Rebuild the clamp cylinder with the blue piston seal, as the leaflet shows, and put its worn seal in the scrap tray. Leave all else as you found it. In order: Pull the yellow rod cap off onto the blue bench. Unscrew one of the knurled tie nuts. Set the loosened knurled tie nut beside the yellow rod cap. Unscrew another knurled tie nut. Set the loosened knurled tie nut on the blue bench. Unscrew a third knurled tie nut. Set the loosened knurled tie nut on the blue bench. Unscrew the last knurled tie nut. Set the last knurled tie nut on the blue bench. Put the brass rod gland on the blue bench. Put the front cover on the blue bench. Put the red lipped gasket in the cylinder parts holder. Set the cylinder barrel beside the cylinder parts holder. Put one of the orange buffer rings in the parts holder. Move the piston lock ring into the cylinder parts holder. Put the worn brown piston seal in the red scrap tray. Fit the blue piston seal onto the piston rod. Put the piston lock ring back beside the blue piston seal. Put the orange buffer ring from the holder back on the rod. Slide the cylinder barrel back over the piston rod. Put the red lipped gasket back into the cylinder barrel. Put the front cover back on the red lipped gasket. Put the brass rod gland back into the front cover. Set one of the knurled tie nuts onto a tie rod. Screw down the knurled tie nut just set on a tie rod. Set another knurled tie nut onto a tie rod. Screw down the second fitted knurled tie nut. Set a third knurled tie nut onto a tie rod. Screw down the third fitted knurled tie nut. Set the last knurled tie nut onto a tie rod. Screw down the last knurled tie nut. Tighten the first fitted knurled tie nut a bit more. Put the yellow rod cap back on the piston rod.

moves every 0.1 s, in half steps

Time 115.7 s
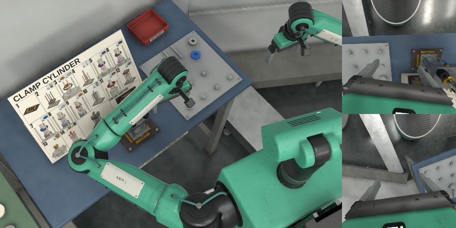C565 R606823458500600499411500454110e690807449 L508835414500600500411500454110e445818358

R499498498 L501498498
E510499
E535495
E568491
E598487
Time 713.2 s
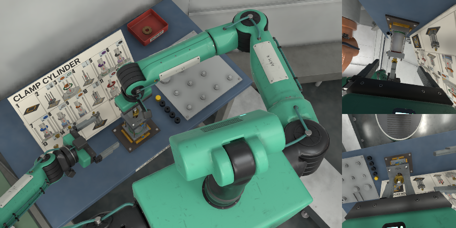C565 R479824400500600499423500436027e564758436 L456827385573520565433501574109e380776273

R503504499
R504502499
R503502499
R503502499
hold
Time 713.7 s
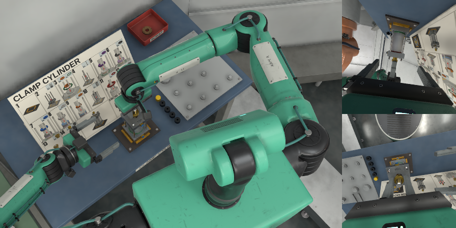C565 R478825400500600500423500436027e564759436 L456827385573520565433501574109e380776273

hold
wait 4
R503500499
R503502499
hold
R503500499
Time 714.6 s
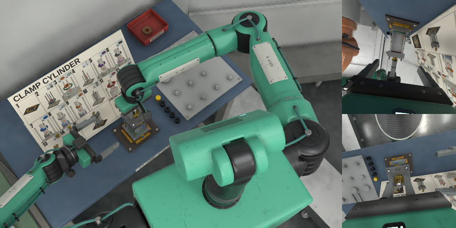C565 R478826400500600500423500436027e564759436 L456827385573520565433501574109e380776273

R503502499
hold
R503502499
hold
R503502499
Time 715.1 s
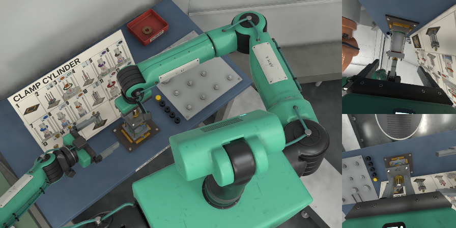C565 R478826400500600500423500436027e564759436 L456827385573520565433501574109e380776273

hold
hold
R503500499
hold
R503502499
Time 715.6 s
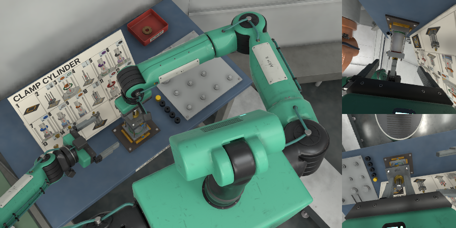C565 R478827400500600500423500436027e564760435 L456827385573520565433501574109e380776273

hold
R503502499
hold
R503500499
R503500499
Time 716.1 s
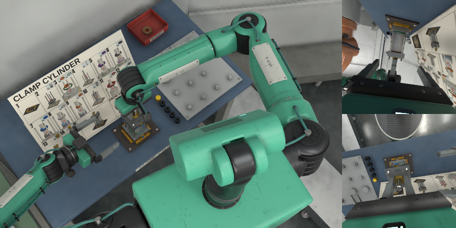C565 R478828400500600499423500436027e564760435 L456827385573520565433501574109e380776273

hold
R503500499
R503500499
R503500499
R503500499
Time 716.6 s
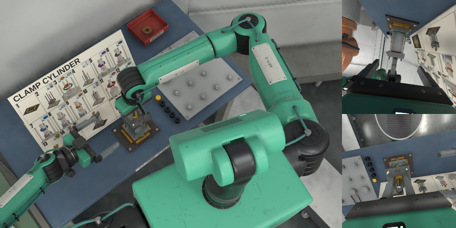C565 R478828400500600500423500436027e564760435 L456827385573520565433501574109e380776273

R503500499
R503502499
hold
R503500499
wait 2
R503500499498500499515
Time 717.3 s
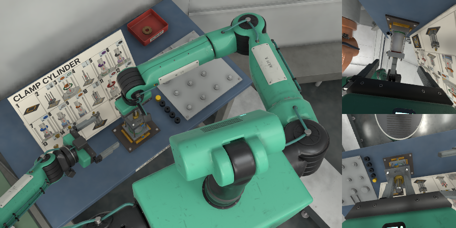C565 R478829400500600500423500436027e564761435 L456827385573520565433501574109e380776273

R503500499498500499513
hold
hold
hold
hold
R503486499
